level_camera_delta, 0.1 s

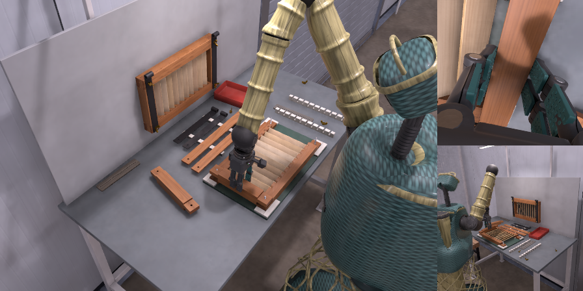R 77 1061 924, -2 100 2, -61 1 -79, 43. Base. Camera 1127, 0 69 72, 100 0 0

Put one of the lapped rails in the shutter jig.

R499502499498500498490
